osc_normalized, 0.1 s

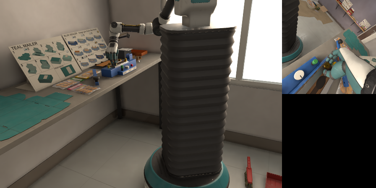R 412 -356 866, -1 -1 -100, 30 96 -1, 29, tips 15 25 125, 24 69 125, 6 69 126, -10 40 65, -22 40 58. Base. Camera 397 1229 1277, -9 -92 -38, -99 12 -5

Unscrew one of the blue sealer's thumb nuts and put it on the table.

[-0.003, 0.000, 0.001, 0.007, 0.000, -0.288, 0.38, 0.000, 0.000, 0.000, 0.000, 0.000, 0.000, 0.000, 0.000, 0.000, 0.000, 0.000, 0.000, 0.000, 0.000, 0.000, 0.000, 0.000, 0.000]
